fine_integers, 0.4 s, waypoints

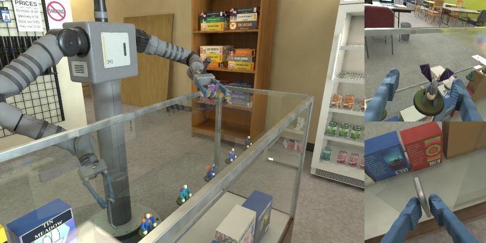R 390 -401 657, 68 -19 -71, -27 -96 0, 13. L 595 90 1000, 73 -63 -26, -66 -75 0, 80. Camera 1026 -922 1230, -49 81 -32, 86 51 -1
39038,-40138,65680,27861,-3800,11497,1252,59484,8963,99966,20602,-7713,15862,7992

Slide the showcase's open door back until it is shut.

39794,-33175,65579,28316,-2487,11780,1252,55616,12375,100958,20606,-7708,15862,7992
